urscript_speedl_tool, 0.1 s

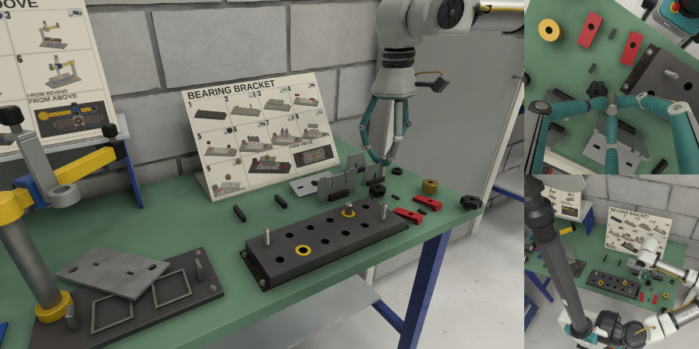R 262 288 606, 1 100 0, -88 1 -47, 10, tips 0 -11 199, 10 6 199, -10 6 199. Base. Camera 1225, -3 46 89, 100 6 0

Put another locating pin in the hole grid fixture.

speedl(in_tool([0.058, 0.224, 0.006, 0.00, 0.00, 0.00]), a=5)
rq_move(255)
set_thumb([0.000, 0.000, 0.000])
set_index([0.000, 0.000, 0.000])
set_middle([0.000, 0.000, 0.000])
set_base([0.000, 0.000, 0.00])
